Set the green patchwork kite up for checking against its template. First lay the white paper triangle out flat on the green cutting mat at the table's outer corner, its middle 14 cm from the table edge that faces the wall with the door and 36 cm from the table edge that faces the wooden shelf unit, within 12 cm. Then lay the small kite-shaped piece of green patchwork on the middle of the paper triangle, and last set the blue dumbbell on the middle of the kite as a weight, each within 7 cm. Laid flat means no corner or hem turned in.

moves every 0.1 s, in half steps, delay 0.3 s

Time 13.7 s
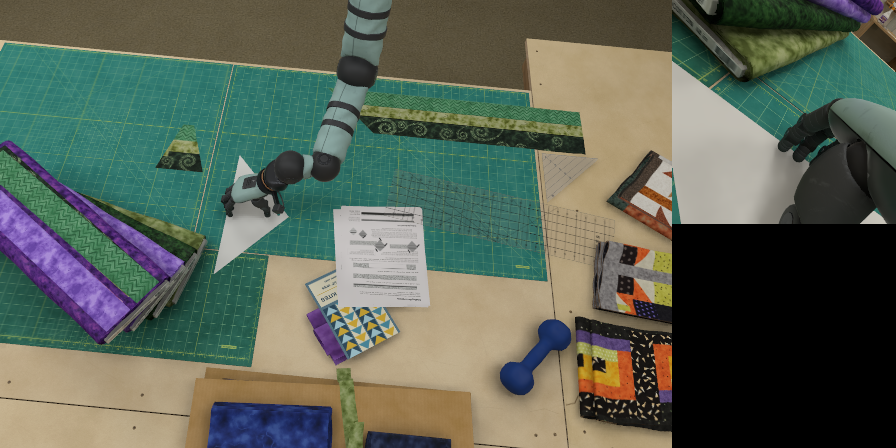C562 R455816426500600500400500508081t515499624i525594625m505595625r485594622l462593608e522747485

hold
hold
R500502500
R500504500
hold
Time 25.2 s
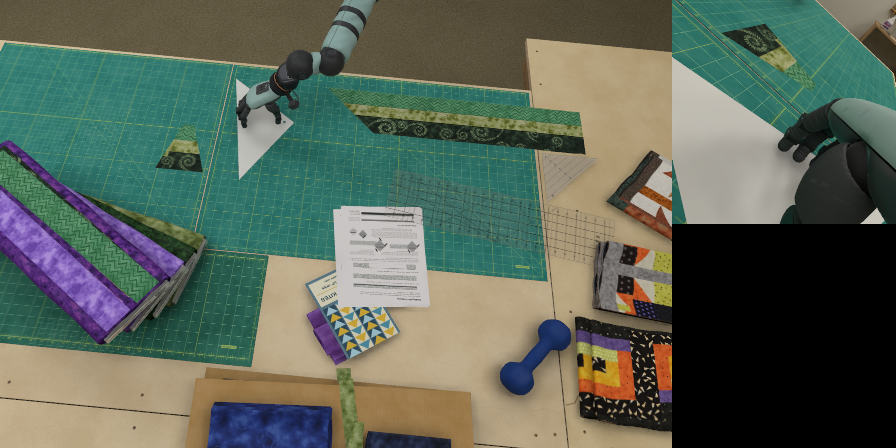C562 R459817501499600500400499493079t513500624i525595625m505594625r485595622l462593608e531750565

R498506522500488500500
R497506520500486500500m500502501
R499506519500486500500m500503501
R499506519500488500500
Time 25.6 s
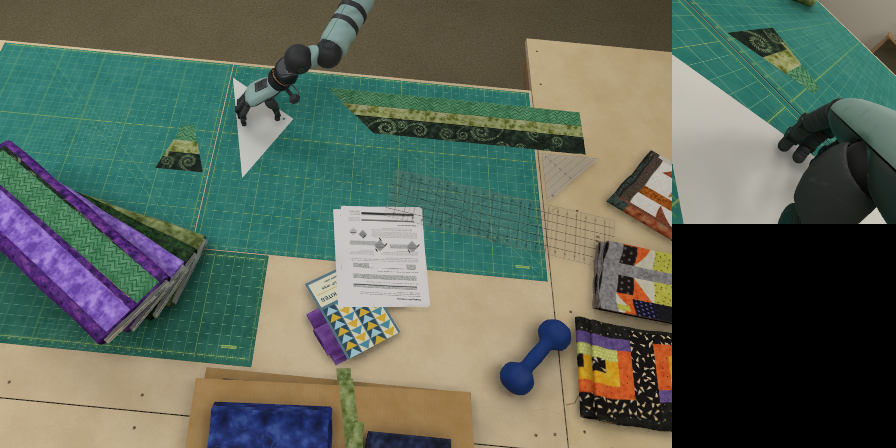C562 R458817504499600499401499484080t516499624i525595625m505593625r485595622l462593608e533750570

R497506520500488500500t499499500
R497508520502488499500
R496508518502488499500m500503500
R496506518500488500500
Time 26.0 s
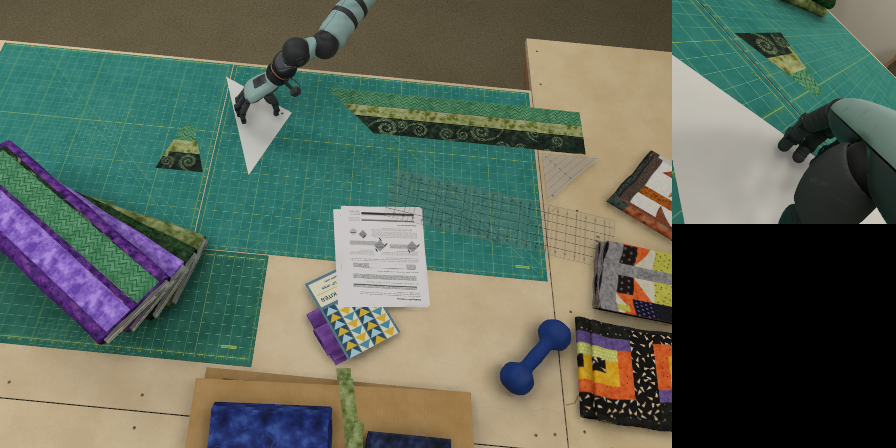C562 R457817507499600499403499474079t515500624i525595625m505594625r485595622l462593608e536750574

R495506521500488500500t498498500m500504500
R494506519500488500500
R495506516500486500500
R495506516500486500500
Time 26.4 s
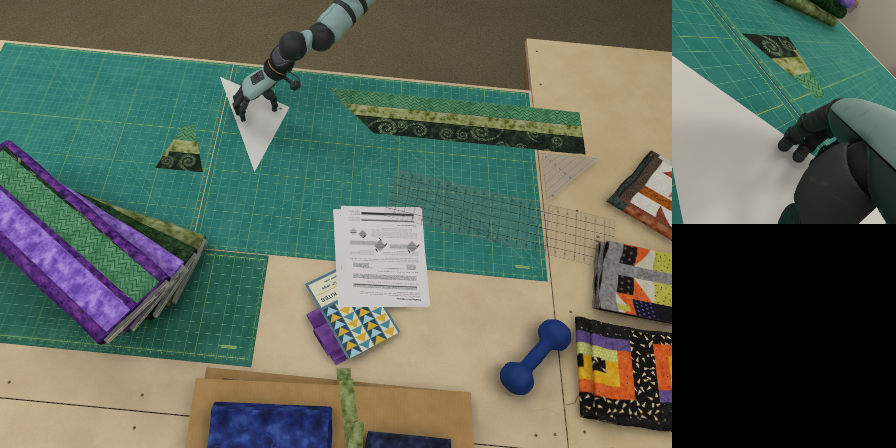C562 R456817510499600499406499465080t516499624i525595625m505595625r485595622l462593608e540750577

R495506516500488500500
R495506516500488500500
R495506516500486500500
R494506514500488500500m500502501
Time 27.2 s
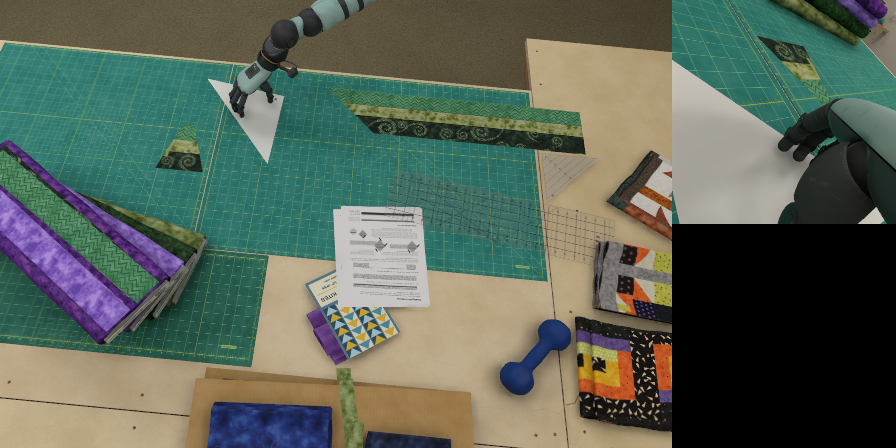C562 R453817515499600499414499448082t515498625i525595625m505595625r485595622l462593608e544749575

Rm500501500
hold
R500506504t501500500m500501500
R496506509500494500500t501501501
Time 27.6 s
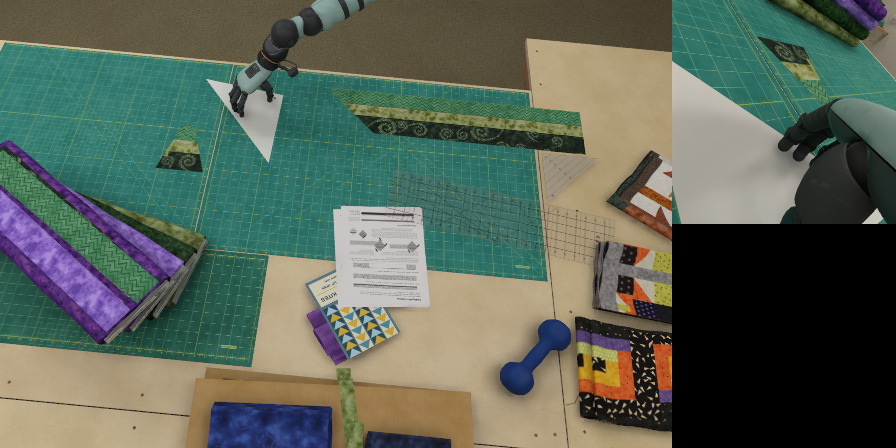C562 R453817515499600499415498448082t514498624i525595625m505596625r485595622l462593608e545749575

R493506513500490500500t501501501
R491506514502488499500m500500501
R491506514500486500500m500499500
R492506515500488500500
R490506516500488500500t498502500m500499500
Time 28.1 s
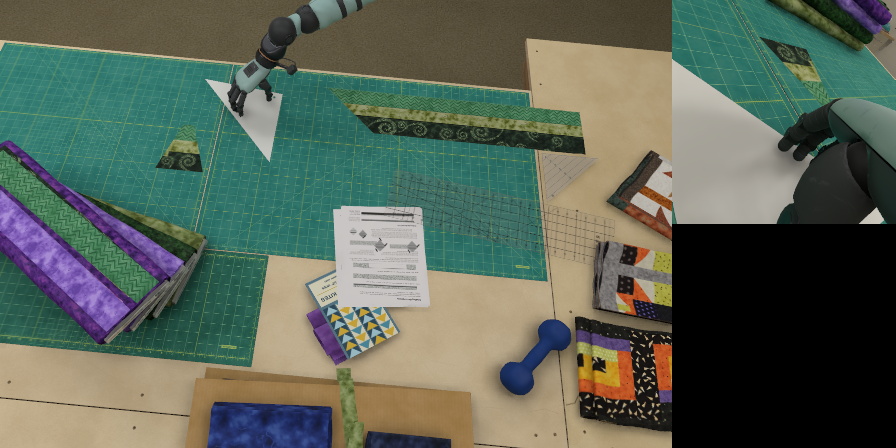C562 R452817517499600499417499444083t517498624i525595625m505596625r485595622l462593608e545749574

R490506514500486500500t497502500
R489506513500488500500
R490506512500488500500t497503500m500498500
R489506513500486500500
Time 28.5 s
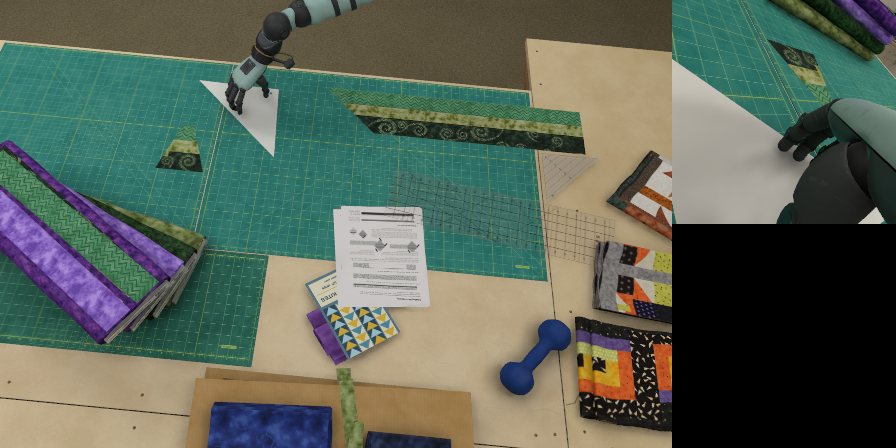C562 R450817519499600499423499436083t517497624i525595625m505596625r485595622l462593608e544750571

R487506514500486500500t497504500
R488504511500488500500t497504501
R489504510500488500500t497505501
R486506512500488500500
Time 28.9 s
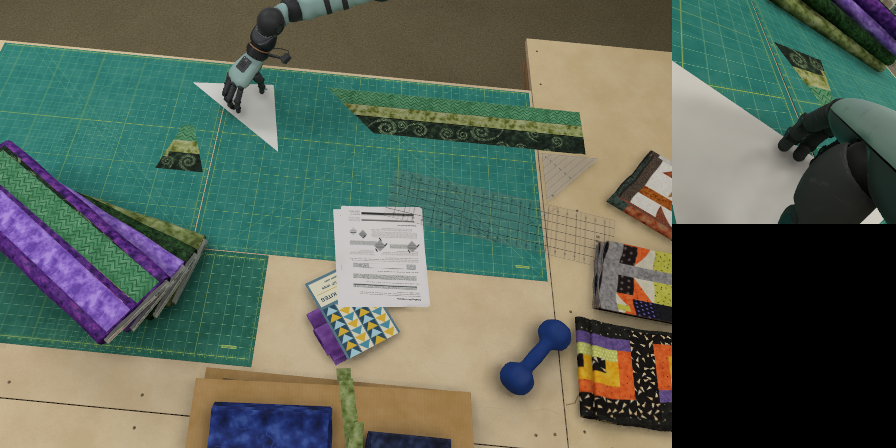C562 R448817521499600499430498428083t516497624i525595625m505595625r485595622l462593608e540750569

R486506512500486500500
R486504512500486500500
R485504510500488500500t498506500
R485504510500488500500m500497500
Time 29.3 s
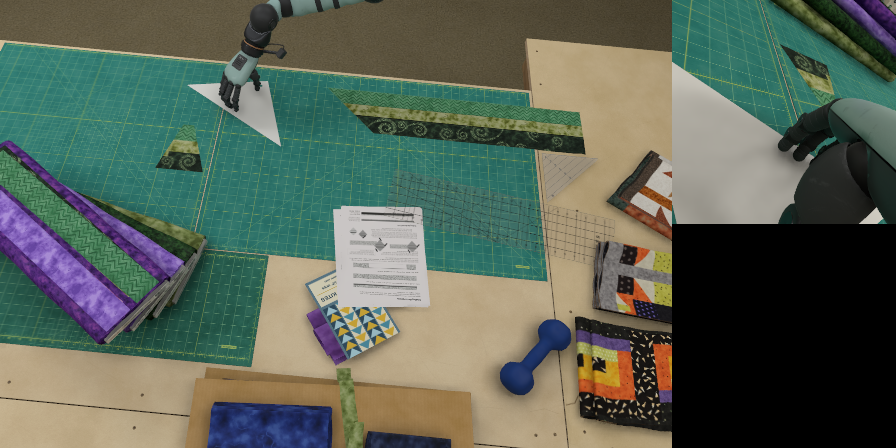C562 R445817523499600499437499422083t515497624i525595625m505596625r485595622l462593608e535750567

R487506509499486498500
R485504510499488498500t499505501
R484504508500488500500m500496501
R486504507500486500500
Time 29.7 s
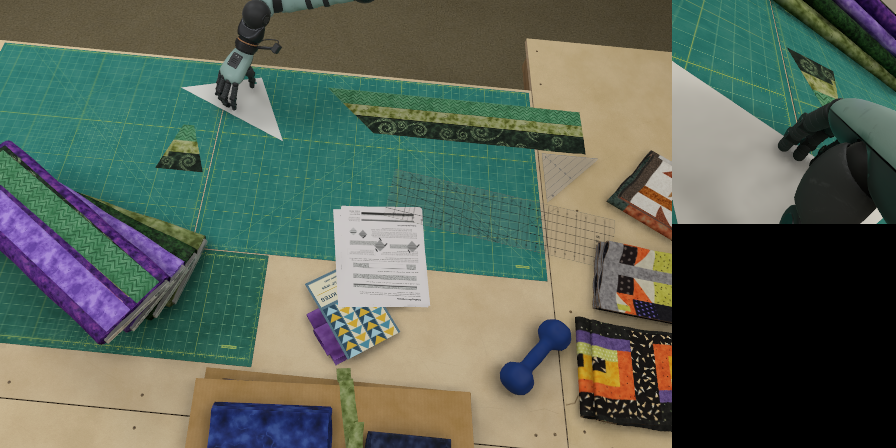C562 R442817525499600499445499417082t514498624i525595625m505596625r485595622l462593608e529750567

R482506509500486500500
R482504509500488500500
R484504508500488500500
R484504508500488500500
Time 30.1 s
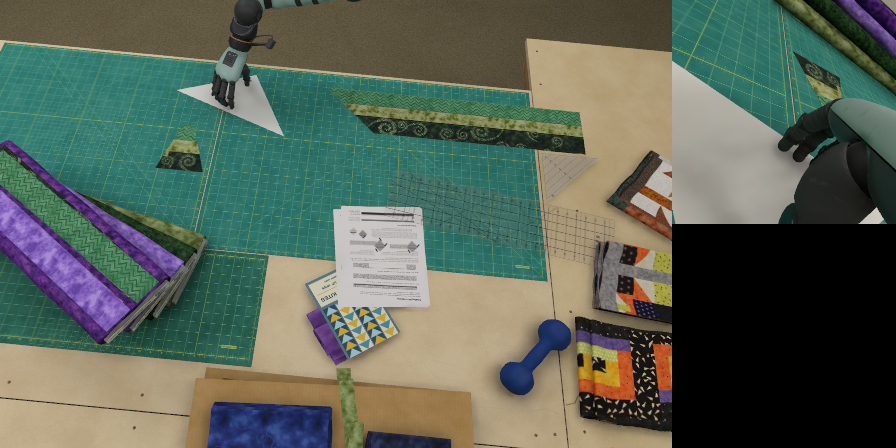C562 R439817526500600499454499411081t515499625i525595625m505595625r485595622l462593608e521750567

R481504507500488500500
R481504507500486500500
R481504507500486500500t499503500m500498500
R481504507500488500500
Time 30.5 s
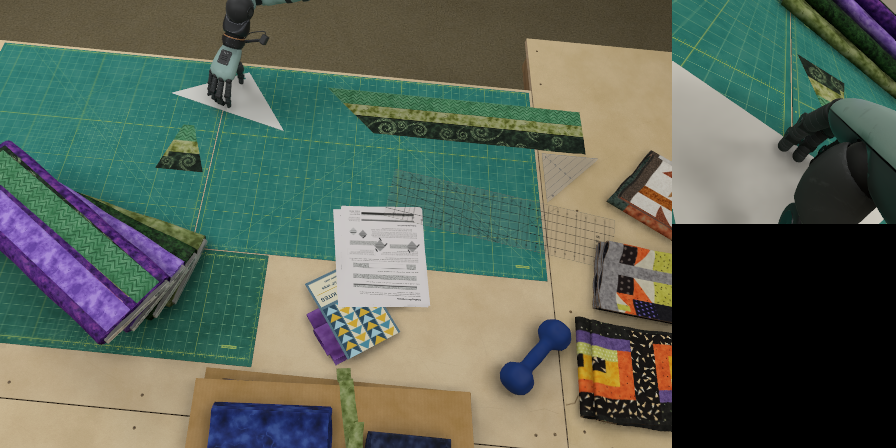C562 R436817528500600499462499408080t515499625i525595625m505595625r485595622l462593608e514749568

R482504505500488500500
R482504505500488500500
R480504506500488500500
R480504506500488500500
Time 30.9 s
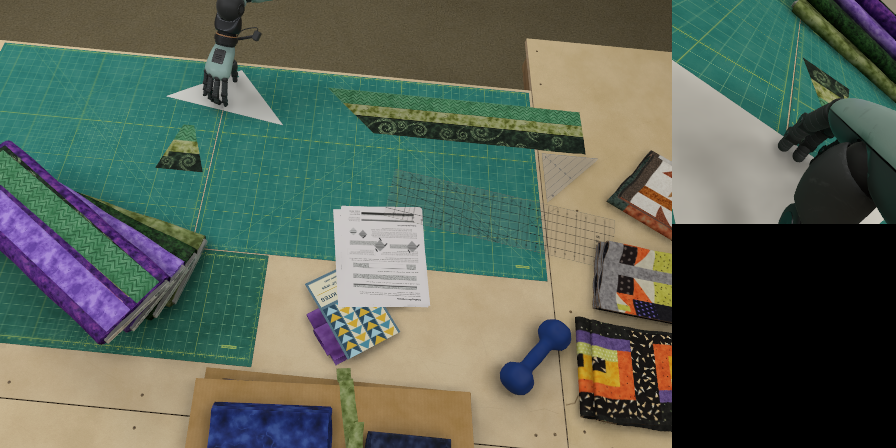C562 R432817529500600499471499404080t515499624i525595625m505595625r485595622l462593608e506747569

R480504506500486500500
R482504505500488500500
R487504505500494500500
hold
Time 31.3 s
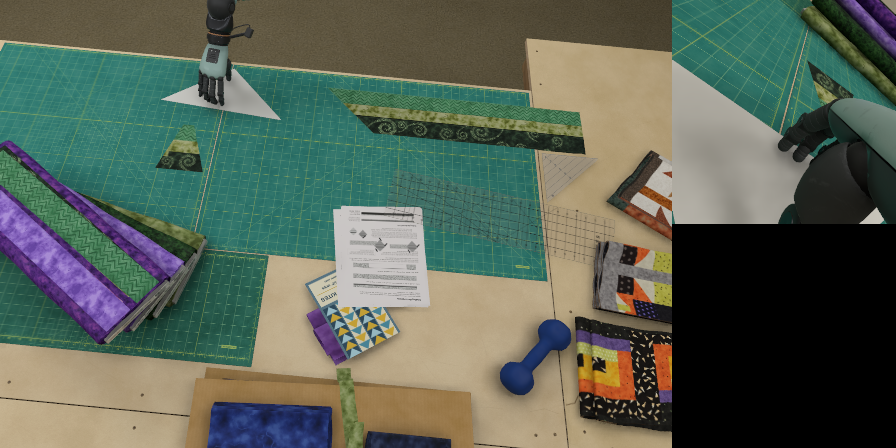C562 R429817530500600499480499402081t515499624i525595625m505595625r485595622l462593608e498744570

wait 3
Rt498502500 B500499500
B500498500
R498504501 B500497500
Rm500499500 B500497500
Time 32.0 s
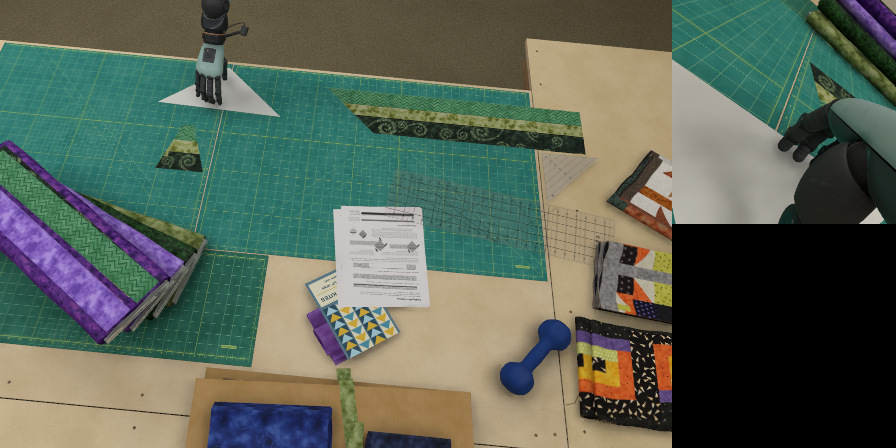C562 R427817530500600499484499401080t515499624i525595625m505595625r485595622l462593608e493742571

Rm500499501 B500496500
B500496500
B500495500
B500494500
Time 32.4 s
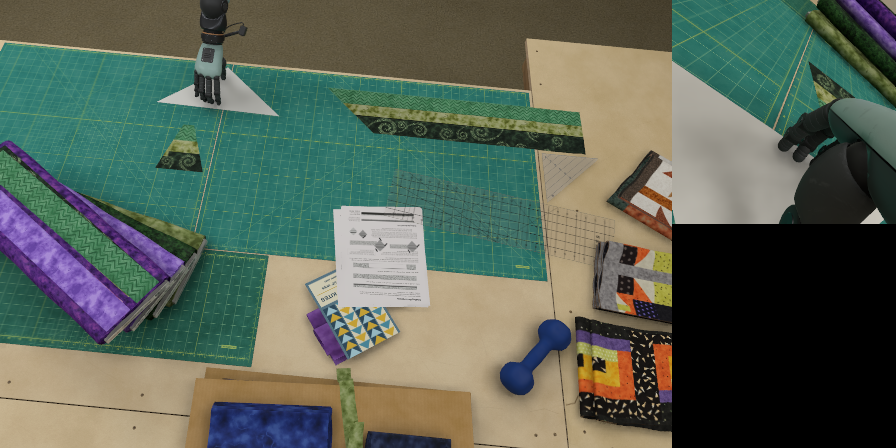C562 R426817530500600499485499401081t515499624i525595625m505594625r485595622l462593608e492742571

Rt500502500 B500493500
B500493500
Rt500502501m500499500 B500492500
B500492500
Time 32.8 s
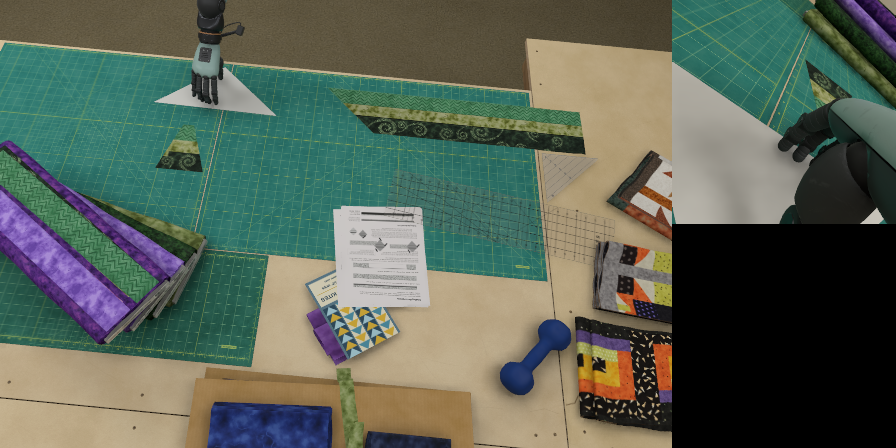C562 R423817530500600498485498401080t514499624i525595625m505595626r485595622l462593608e490742571

B500491500
B501490500
Rt498502500 B501490500
R498504501m500501500 B500490500
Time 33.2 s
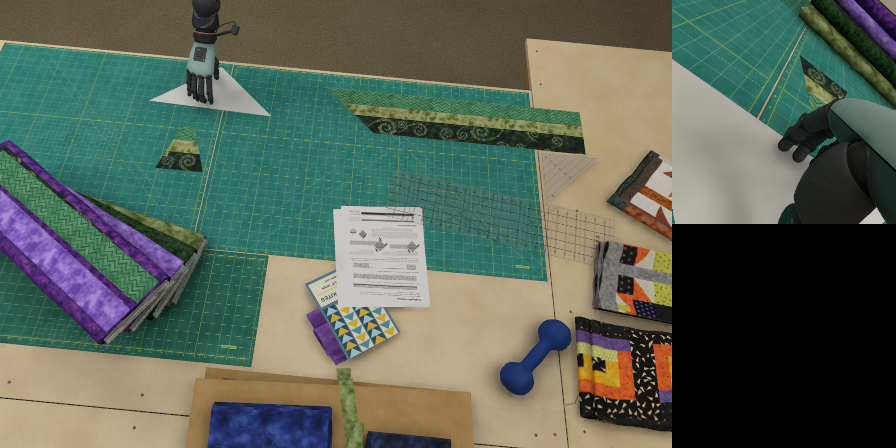C562 R420817531500600499485499401080t516499625i525595625m505594625r485595622l462593608e486742572

B500489500
B500488500
Rt497501499 B500488500
B500487500
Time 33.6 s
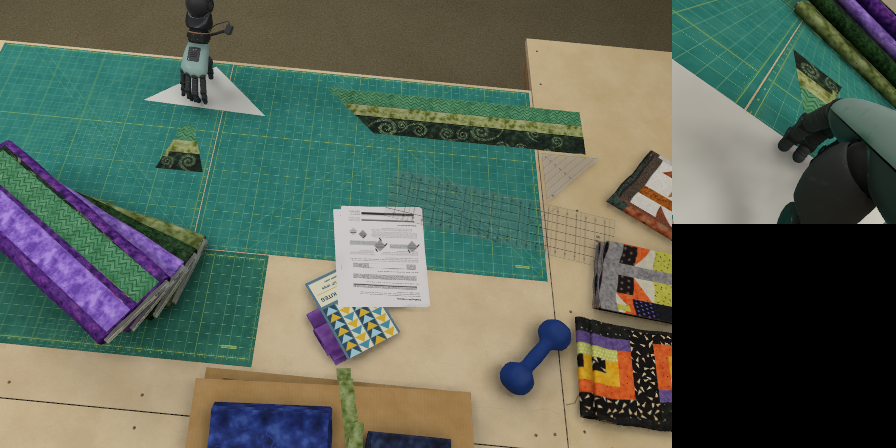C562 R416817531500600499485499401080t516499625i525595625m505594625r485595622l462593608e482742572

Rt497501500 B500487500
Rm500500501 B500486499
B500486499
Rt499501500 B501486500
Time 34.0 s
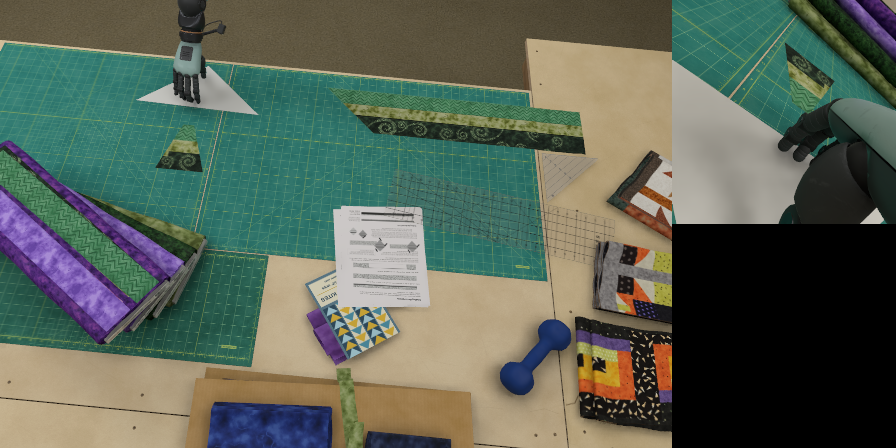C562 R410817531500600499485499401081t514499624i525595625m505595625r485595622l462593608e476742572

B501485500
B500485500
Rt500500501 B500485500
B500484500
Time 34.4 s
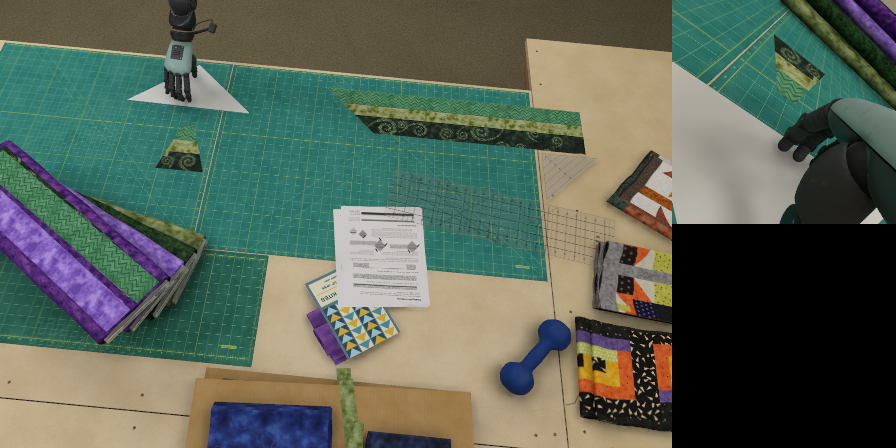C562 R404817532500600499484499401080t514499624i525595625m505595625r485595622l462593608e470742573

B500484500
Rt499500499 B500484500
Rm500501500 B500484500
B501483500
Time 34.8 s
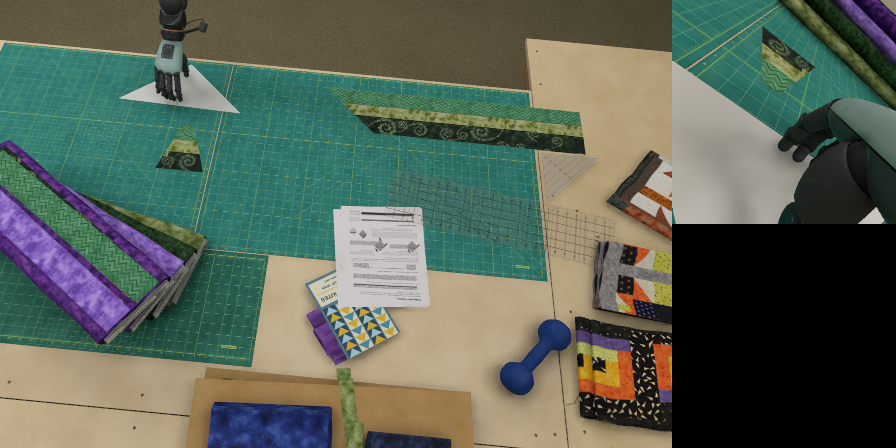C562 R397817532500600499484499401080t515499625i525595625m505594626r485595622l462593608e463742573

B501483500
B500483500
Rm500501500 B500483500
B500483500
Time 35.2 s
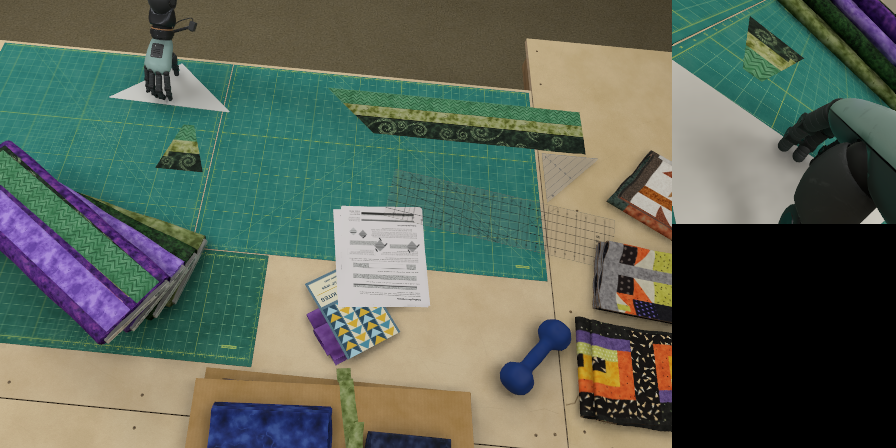C562 R389817533500600499485499401081t515499624i525595625m505595625r485595622l462593608e456742574

B500483500
B500483500
B501483500
B501483500
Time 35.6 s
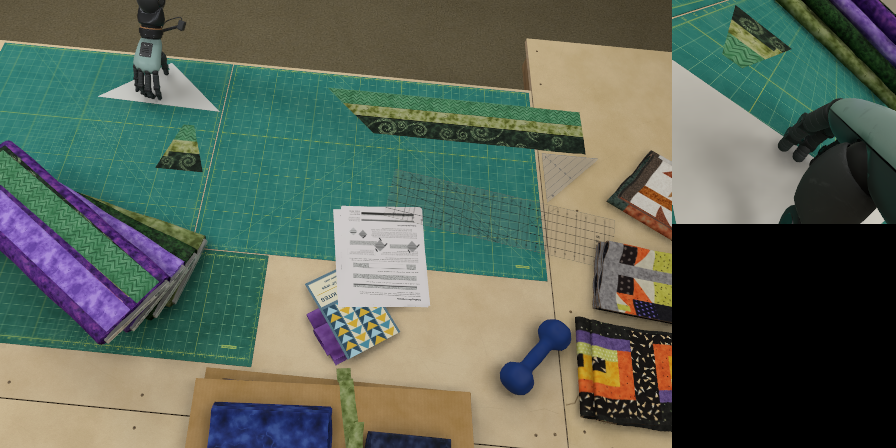C562 R382817533500600499484499401081t515499624i525595625m505595625r485595622l462593608e448742574

B500483500
B500483499
B500483499
B500484500
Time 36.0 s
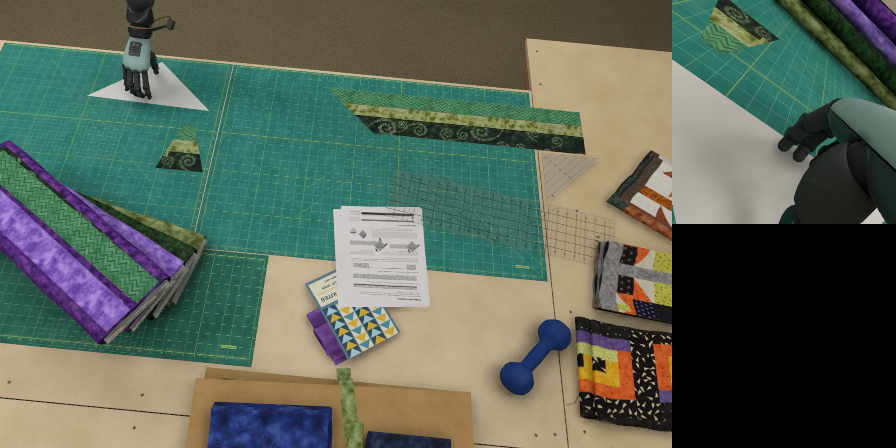C562 R374817534500600499484499401081t515499624i525595625m505595625r485595622l462593608e440742575

B500484500
Rt499499500 B500484500
Rt499499501 B501484500
B501484500
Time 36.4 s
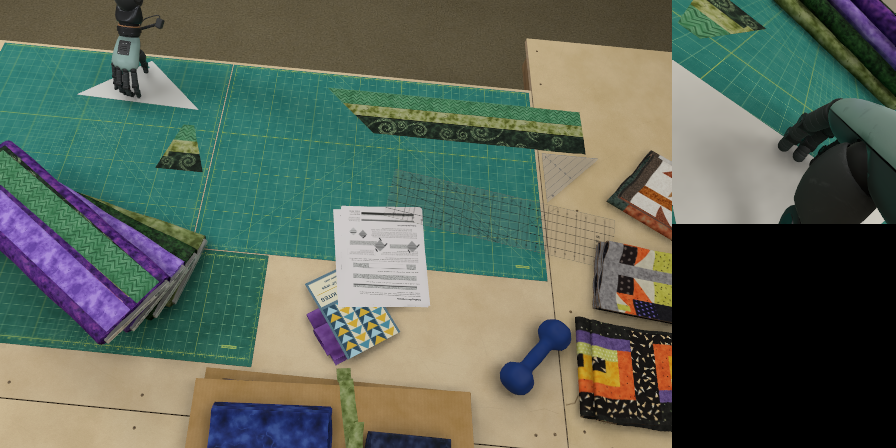C562 R366817535500600499484499401081t515499624i525595625m505595625r485595622l462593608e433742575

B500485500
Rt498501500 B500485500
Rm500502501 B500485500
B500486500
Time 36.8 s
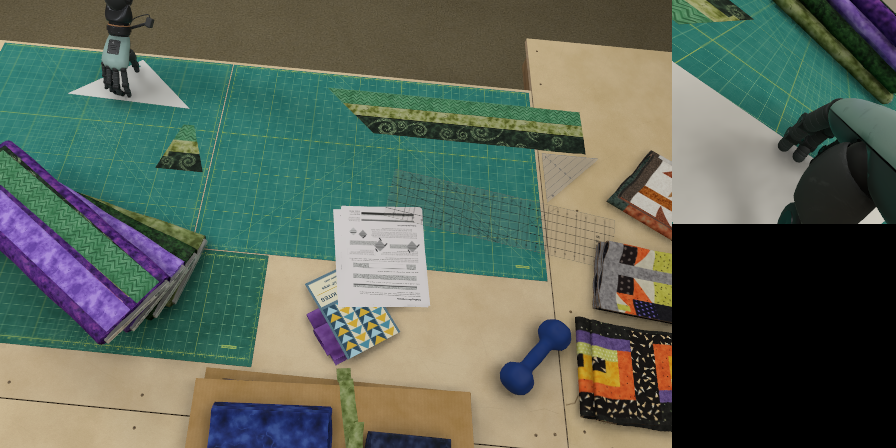C562 R359817535500600499484499401082t516498625i525595625m505594625r485595622l462593608e426742576

B500486500
Rm500502500 B500486500
Rt498500499 B500487500
B501488500
